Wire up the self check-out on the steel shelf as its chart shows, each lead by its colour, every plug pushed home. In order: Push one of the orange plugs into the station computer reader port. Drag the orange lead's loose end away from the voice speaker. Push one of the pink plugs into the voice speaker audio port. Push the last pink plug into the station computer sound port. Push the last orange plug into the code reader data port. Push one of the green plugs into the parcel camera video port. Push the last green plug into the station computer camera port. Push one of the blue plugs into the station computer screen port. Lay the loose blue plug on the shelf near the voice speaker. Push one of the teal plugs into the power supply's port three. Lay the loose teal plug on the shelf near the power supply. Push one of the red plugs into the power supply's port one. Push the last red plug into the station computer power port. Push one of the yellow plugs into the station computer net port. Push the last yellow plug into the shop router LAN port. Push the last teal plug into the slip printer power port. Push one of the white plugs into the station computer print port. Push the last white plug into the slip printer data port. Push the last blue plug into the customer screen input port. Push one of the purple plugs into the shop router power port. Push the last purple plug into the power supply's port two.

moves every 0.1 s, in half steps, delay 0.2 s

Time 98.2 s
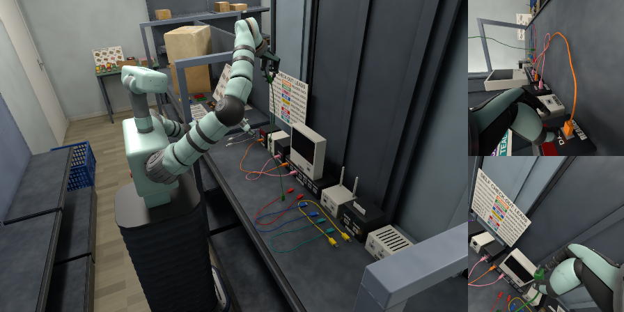C532 R527580514498600502593501536005t513526604i513549606m506538552e489583449 L514695617562575523464501593014t514480604i513442606m506464562e414682616

hold
hold
hold
hold
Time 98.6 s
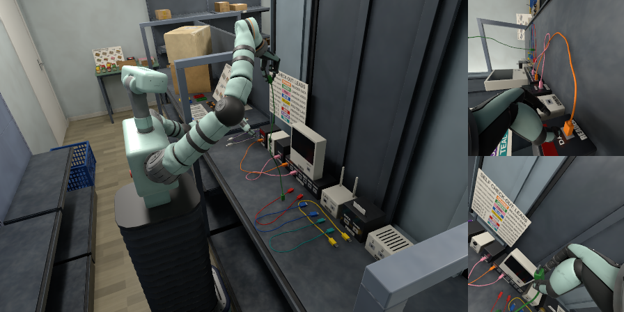C532 R527580514498600502593501536005t513526604i513549606m506538552e489583449 L514695617562575523464501593014t514480604i513442606m506464562e414682616

hold
hold
hold
hold
hold
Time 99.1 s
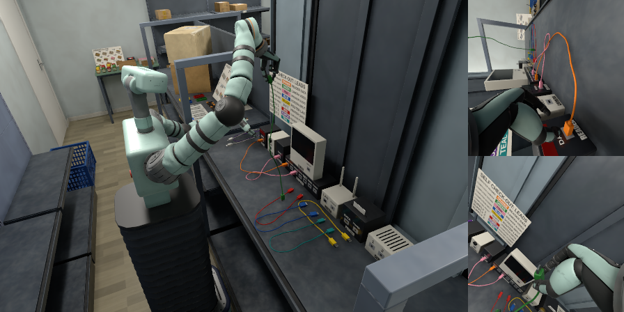C532 R527580514498600502593501536005t513526604i513549606m506538552e489583449 L514695617562575523464501593014t514480604i513442606m506464562e414682616

hold
hold
hold
hold
hold
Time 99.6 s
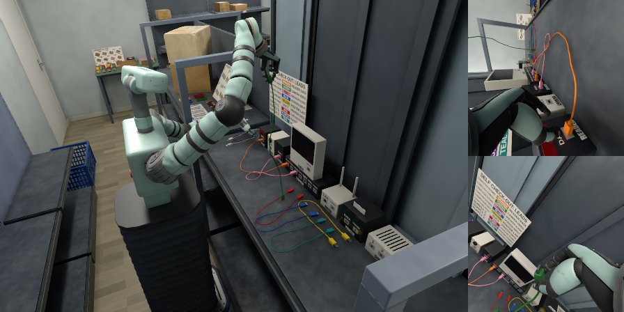C532 R527580514498600502593501536005t513526604i513549606m506538552e489583449 L514695617562575523464501593014t514480604i513442606m506464562e414682616

R494498507
R487496518500498500500
R481496533497494499500t501510497i501492497
R473496547497494499500i501493498
R469498553497494499500t501509498
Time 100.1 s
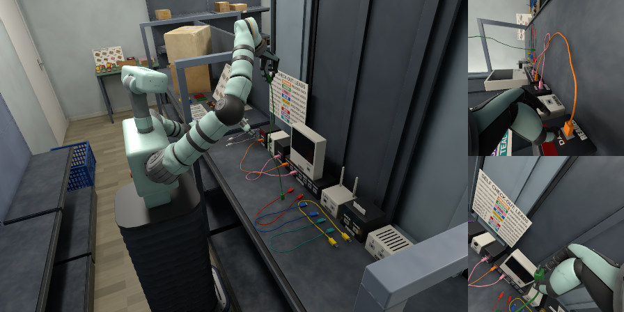C532 R525580517498600502593501537005t513526604i513549606m506538552e488582452 L514695617562575523464501593014t514480604i513442606m506464562e414682616

R468504551497494499500t501508498e497502544
R469518548497496497500
R470534544
R470552533497502499500i502491497
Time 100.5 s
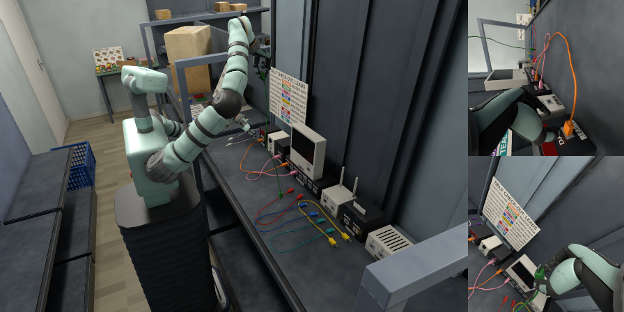C532 R519581528499600499591501541005t513526604i513550606m506538552e487582461 L514695618562575523464501593014t514480604i513442606m506464562e414682616

R469568525497506499500t501510497i502489496
R470578516497506499500t501511497i502487496
R469586508496506500500t501513496i502486495
R465588505496506500500t501515495i502485495
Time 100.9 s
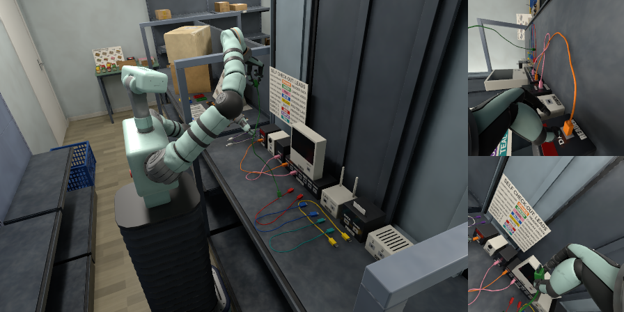C532 R513595536501600497592500539005t513526604i514550606m506538552e489585461 L514695618562575523464501593014t514480604i513442606m506464562e414682616

R463586503496506500500t501516494i503484493
R461584500496506500500e514520503
R459584499496506500500e514520508
R457584499496504500500i502484494e509516514
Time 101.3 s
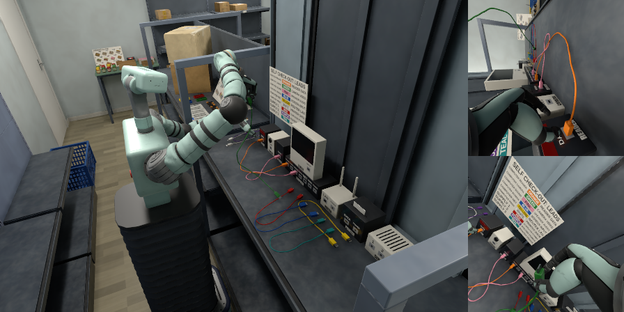C532 R505615538502600493594500534004t513527604i513550606m506538552e492589460 L514695618562575523464501593014t514480604i513442606m506464562e414682616

R458584501496504500500e505514519
R461586504496504500500e506518528
R467586508496506500500e508524538
R476588511496506500500e508530544
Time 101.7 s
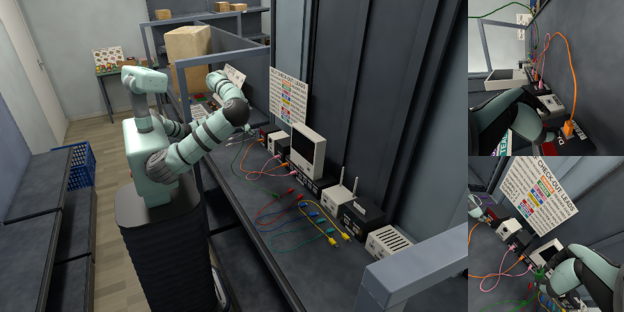C532 R496634539503599490595500531004t513527604i513550606m506538552e494592464 L514695617562575523464501593014t514480604i513442606m506464562e414682616

R484590515496506500500e507536547
R495588521496508500500e507546553
R506584528495510498500
R517582532495510498500
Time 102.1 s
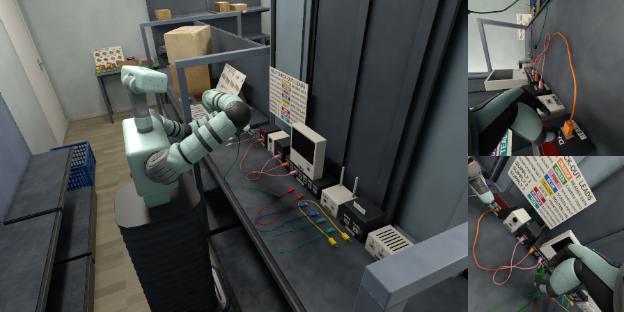C532 R492655542503599486597501526004t513527604i513550606m506538552e495599474 L514695618562575523464501593014t514480604i513442606m506464562e414682616

R524580534496510500500
R527580537497510499500
R528578539497510499500e497574548
R530576540497510499500
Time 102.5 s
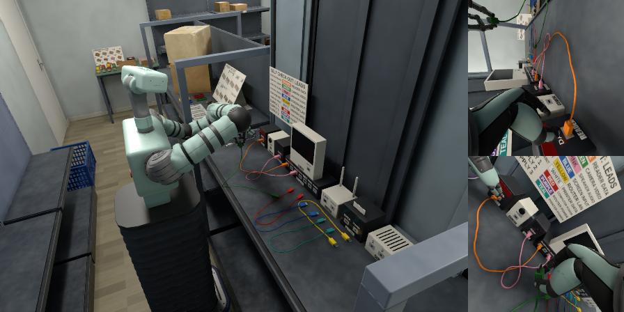C532 R497676551502598480599501517004t513527604i513550606m506538552e495611486 L514695618562575523464501593014t514480604i513442606m506464562e414682616

R535578540497510499500
R536576540497510499500
R533572537499510496500
R530564534499508496500
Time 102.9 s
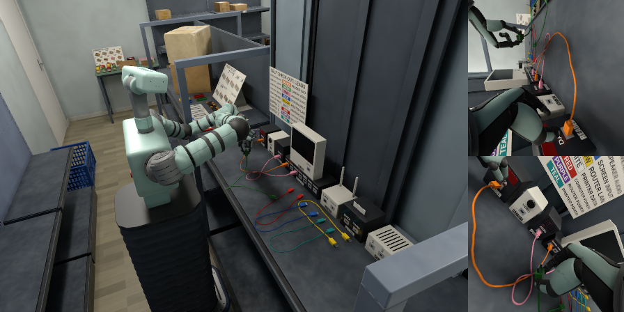C532 R504694561500597477600502508004t513527604i513550606m506538552e491628497 L514695618562575523464501593014t514480604i513442606m506464562e414682616

R527556531499508498500
R521546522
R515536516501502497500
R512528510
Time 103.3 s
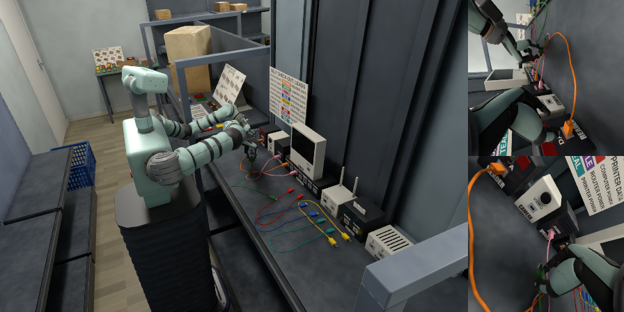C532 R510706567499597474600501502004t513527604i513550606m506538552e484641505 L514695618562575523464501593014t514480604i513442606m506464562e414682616

R508524505502500499500
R505518502
R503510501t501512496i502485495
R501504497t501507498i502490497
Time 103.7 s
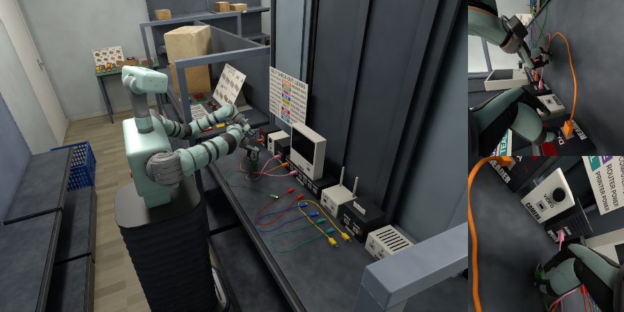C532 R512713570499597475600501502004t513527604i513550606m506538552e479647509 L514695618562575523464501593014t514480604i513442606m506464562e414682616

Ri502491497
Rt501509498i502490497
Rt501511497i502488496
Rt501513496i502487495
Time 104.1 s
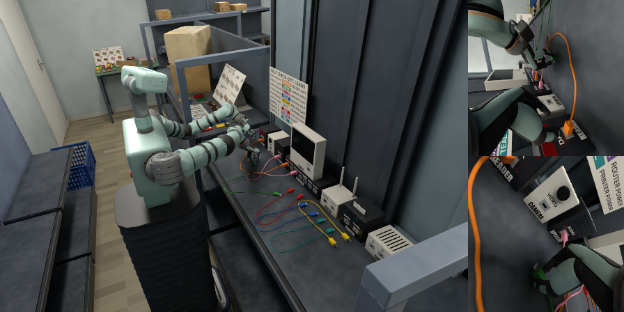C532 R512714571500597475600501502005t513526604i514550606m506538552e478648509 L514695618562575523464501593014t514480604i513442606m506464562e414682616

Rt500507498i500494498
Rt500505498
Rm500500501
hold
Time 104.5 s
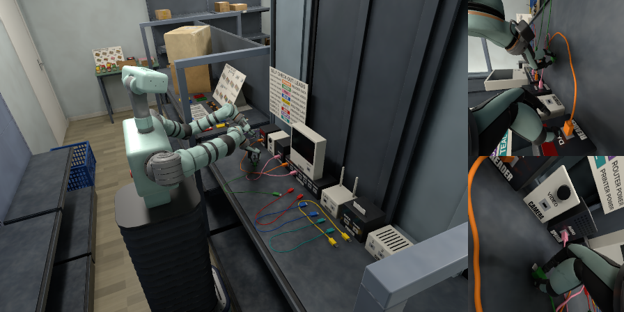C532 R513714570500597475600501502003t513528604i513549605m506538552e478648509 L514695618562575523464501593014t514480604i513442606m506464562e414682616

Rt500504499i500497499
Rt500501500i500499500m500500499
Rt501500500i500501500m500500499
Rt500499500
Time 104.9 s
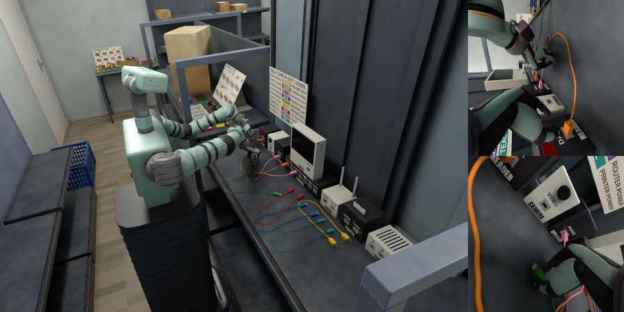C532 R512714570500597475600501502005t513526604i513550606m506538553e478648509 L514695618562575523464501593014t514480604i513442606m506464562e414682616

Rt500499500i500501500
Rt500498500i500502500
Rt500492500i500510499m500500502
Rt500491500i500512499m500499506
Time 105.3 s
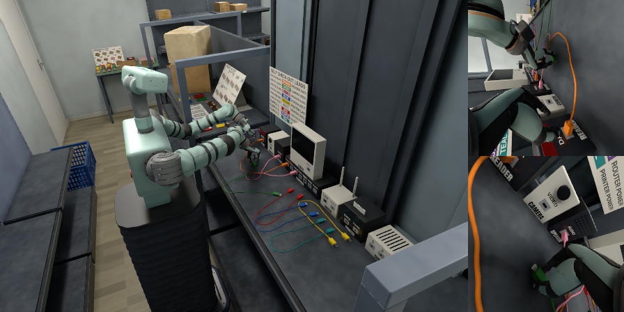C532 R513714570500597475600501502008t513524604i513551606m506538552e478648509 L514695618562575523464501593014t514480604i513442606m506464562e414682616

Rt500494500i500509499m500499504
Rt500499500i500502500m500499506
Rm500500505
hold
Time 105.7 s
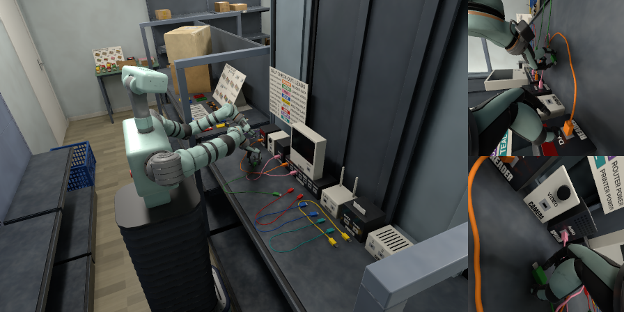C532 R513714570500597475600501502020t513517604i513562605m506537557e478648509 L514695618562575523464501593014t514480604i513442606m506464562e414682616

Rt499501500
Rm499500501
R499492496
R498486494
